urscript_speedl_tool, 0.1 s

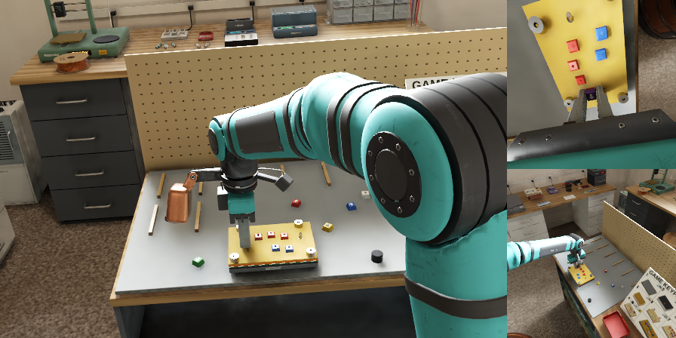R -57 627 848, 0 100 0, 4 0 -100, 18. Base. Camera 1412, -3 49 87, 100 6 0

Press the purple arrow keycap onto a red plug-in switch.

speedl(in_tool([0.000, 0.000, -0.010, 0.00, 0.00, 0.00]), a=5)
rq_move(216)
set_base([0.000, 0.000, 0.00])
